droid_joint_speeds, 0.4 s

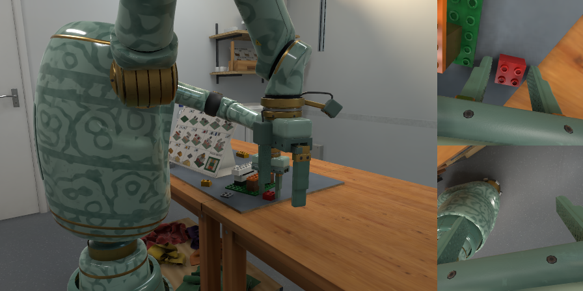R joints 14 138 -24 144 125 -50 46, 294 -373 205, 0 0 -100, 0 -100 0, 110. L joints 83 18 -95 90 -135 95 -99, 484 46 30, 0 -1 -100, 58 -81 1, 45. Torso joints 256. Base. Camera 39 -845 386, 29 94 -20, 95 -30 -1

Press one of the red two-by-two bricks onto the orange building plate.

[0.00, 0.00, 0.00, 0.00, 0.00, 0.00, 0.00, 0.00, 0.00, 0.00, 0.00, -0.01, 0.00, 0.00, 0.00, 0.72, 0.000, 0.000, 0.000, 0.000]
